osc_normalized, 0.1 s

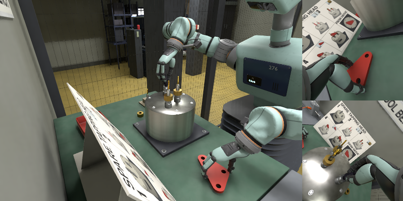R 517 -150 212, 0 0 -100, 98 17 0, 6, tips 13 31 105, 18 49 105, 3 49 105. L 527 160 16, -1 -3 -100, -94 34 0, 64, tips 13 -3 105, 18 -79 105, 4 -79 106. Base. Camera 848 386 429, -39 -81 -44, -89 45 -3

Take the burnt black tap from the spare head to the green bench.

[0.004, -0.006, 0.077, 0.000, 0.000, 0.000, 1.00, 0.000, 0.000, 0.000, 0.000, 0.000, 0.000, 0.000, 0.000, 0.000, 0.000, 0.000, 0.000, 0.000, 0.000, 0.000, -0.20, 0.000, 0.000, 0.000, 0.000, 0.000, 0.000, 0.000, 0.000, 0.000, 0.000, 0.000, 0.000]
